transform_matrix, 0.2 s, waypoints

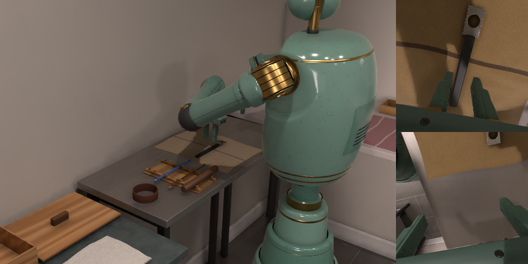R 325 -177 982, 0 0 -100, 100 0 0, 110. L 413 9 916, 0 0 -100, -100 1 0, 29. Base. Camera -624 1520 1728, 54 -74 -40, -80 -60 3
right matrix: -0.001 1.000 0.000 0.325 1.000 0.001 0.000 -0.177 0.000 0.000 -1.000 0.982; gripper: 0.110
left matrix: -0.010 -1.000 0.003 0.413 -1.000 0.010 0.003 0.009 -0.003 -0.003 -1.000 0.916; gripper: 0.029
base: 0.000 0.000 0.000

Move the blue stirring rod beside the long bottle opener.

right matrix: -0.001 1.000 0.001 0.325 1.000 0.001 -0.001 -0.176 -0.001 0.001 -1.000 0.982
left matrix: -0.002 -1.000 0.002 0.412 -1.000 0.002 0.003 0.061 -0.003 -0.002 -1.000 0.932; gripper: 0.030
